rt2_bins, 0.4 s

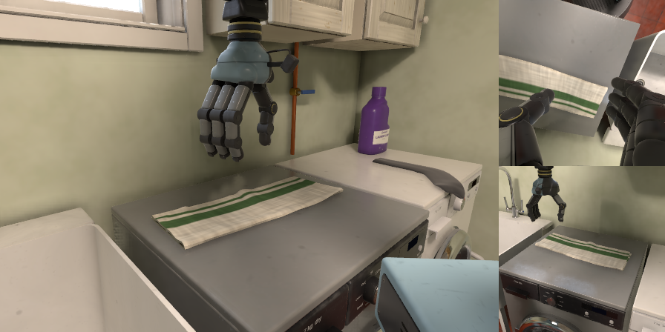R 440 402 210, 0 -1 -100, -82 57 0, 100, tips 0 -63 176, 30 60 178, 0 60 178, -30 60 178. Camera -134 364 326, 96 5 -28, 5 -100 0

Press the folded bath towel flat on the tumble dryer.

1 128 128 128 128 128 128 87 128 128 128 128 128 128 128 128 128 128 128 128
